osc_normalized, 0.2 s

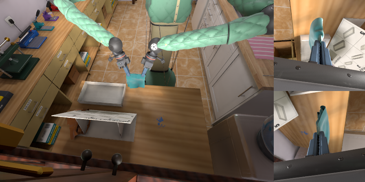R 645 -265 195, 35 35 -87, -93 0 -38, 3. L 645 -165 199, 35 -34 -87, 93 0 37, 3. Base. Camera 1187 -111 868, -52 -10 -85, -11 99 -5

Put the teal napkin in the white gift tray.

[-0.001, -0.077, 0.002, 0.000, 0.000, 0.000, 1.00, -0.003, -0.077, 0.001, 0.000, 0.000, 0.000, 1.00, 0.000, 0.000, 0.001]
